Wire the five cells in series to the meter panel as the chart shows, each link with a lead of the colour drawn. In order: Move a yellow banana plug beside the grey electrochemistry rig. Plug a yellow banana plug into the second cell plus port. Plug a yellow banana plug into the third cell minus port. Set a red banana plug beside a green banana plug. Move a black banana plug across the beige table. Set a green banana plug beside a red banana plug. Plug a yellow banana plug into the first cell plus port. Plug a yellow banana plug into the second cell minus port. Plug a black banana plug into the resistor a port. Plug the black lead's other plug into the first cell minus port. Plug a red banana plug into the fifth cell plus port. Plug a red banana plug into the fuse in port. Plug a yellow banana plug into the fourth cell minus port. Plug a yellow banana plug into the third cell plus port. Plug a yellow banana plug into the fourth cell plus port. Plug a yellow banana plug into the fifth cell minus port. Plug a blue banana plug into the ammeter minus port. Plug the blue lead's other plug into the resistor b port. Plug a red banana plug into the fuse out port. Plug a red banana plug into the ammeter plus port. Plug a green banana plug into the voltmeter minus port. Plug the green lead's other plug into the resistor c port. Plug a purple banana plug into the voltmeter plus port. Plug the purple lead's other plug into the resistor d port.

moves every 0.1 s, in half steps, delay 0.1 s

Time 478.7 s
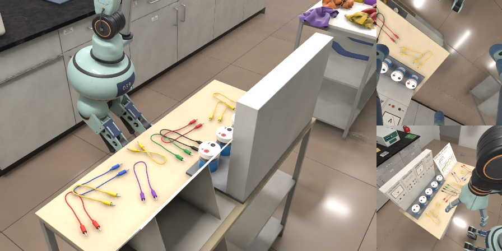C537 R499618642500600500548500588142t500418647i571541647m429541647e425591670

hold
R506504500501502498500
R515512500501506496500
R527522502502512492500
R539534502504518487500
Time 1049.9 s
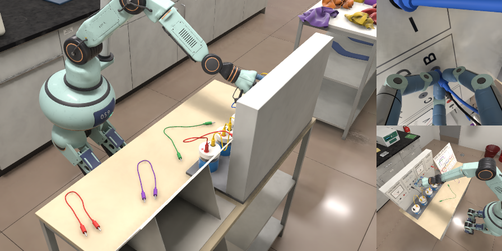C537 R580691545591537481495554584006t500492643i512507645m490506645e457620587

R513504491
R511504493
R511504493
R513504491
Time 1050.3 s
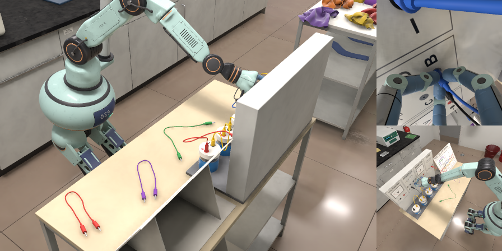C537 R581691545591537481495554584006t500492643i512507645m490507645e458620587

R514504490
Rt500511493i477486484m522486484
R502504499
hold
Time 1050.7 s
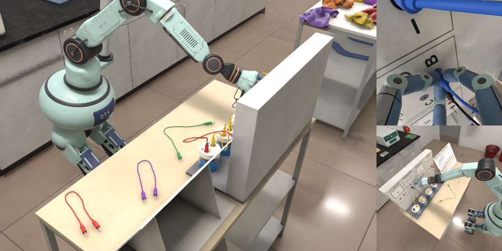C537 R581691545591537481495554584006t500492642i512507645m489506645e458620587

hold
R506502495
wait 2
R505502497
R504502499
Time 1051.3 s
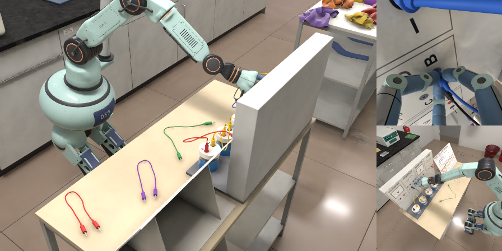C537 R581691545591537481495554584006t500492642i512507645m489506645e458620587

hold
R502502499
hold
Rt500513492i477488484m523489484
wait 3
R502502501
R499502502
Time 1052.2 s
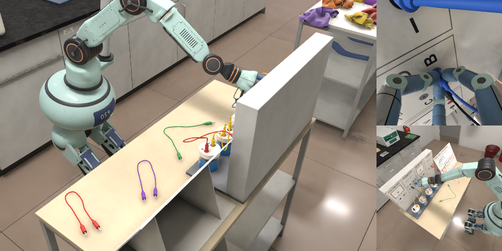C537 R581691545591537481496554584006t500492643i512507645m490506645e457620587

hold
R498502501
R497502503
hold
hold
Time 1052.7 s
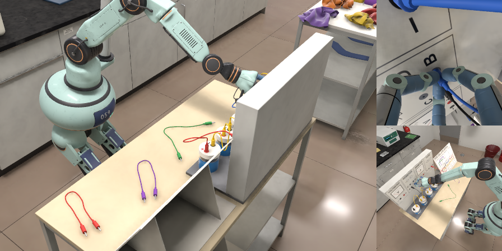C537 R581691545591537481496554584006t500491643i512506645m489505645e457620587

R499502502
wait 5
Rt500507496i487494493m512494493
Rt500499500i499500500m501500500
Rt500498500i501501500m499501500
hold
R500502500
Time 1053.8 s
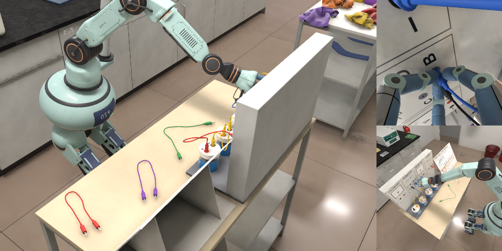C537 R581691546591537481495554584011t500488643i514507645m487506645e457620587

hold
Rt500502500
Rt500498500i503502500m498502500
Rt500497500m497503500
hold
Rm499501500
Rt500498501m499501500
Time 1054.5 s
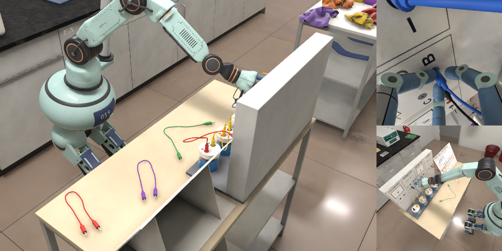C537 R580691546591537481495554584018t500485643i517509645m485508645e457620587

Rt500496502i501501501m498501501
Rt500495502i501502501m497502501
Rt500495502
Ri501501501
R494494500t500496502
R485486502
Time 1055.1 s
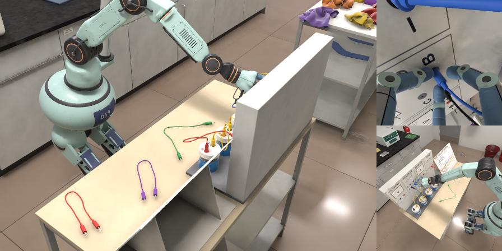C537 R580691546591537481495554584024t500481645i518510647m482510646e457619588

R468472503
R451454504500502500500
R435442499498504501500
R426442494493502502500
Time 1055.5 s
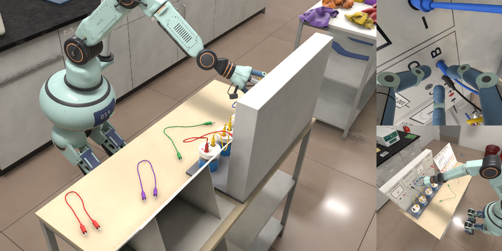C537 R572684546591537480496554584026t500478647i518511647m482510646e448610590

R440456492491502501500
R472480496
hold
hold
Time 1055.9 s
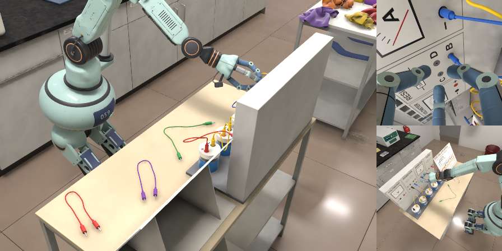C537 R562676545590537477497558581026t500478647i518510647m482510646e441605593

R500500500
R483494488496500501500t500503499i496498499m502499500
R455484469489500503500t500507497i492495496m506497497
R432476454486500506500t500503499i497498499m502499500
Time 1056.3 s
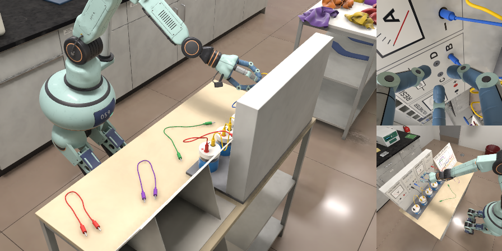C537 R560675543590537476497560580024t500479647i517510647m482510646e438604593

R422472449484502505500t500499501i502501501m499501501
R422476447484504505500
R425482445483506507500t500498501i503502501
R423488443483506507500
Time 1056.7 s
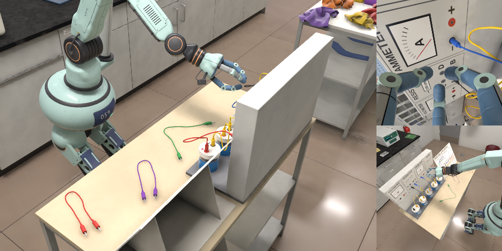C537 R543670532588537470495569572023t500480647i516509647m483510646e428599595

R422492440485506508500
R422496440484508510500
R422500440484508512500
R421502442486508512500
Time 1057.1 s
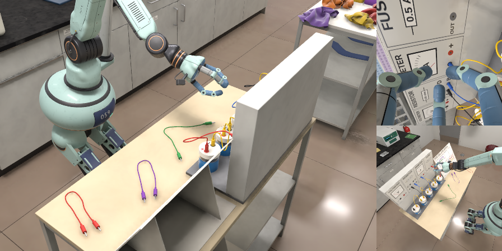C537 R526669519584539461494577564024t500480647i517510646m483510647e422596596

R423506443486508510500
R426508442486508512500
R430510441488508513500
R429512438490508514500
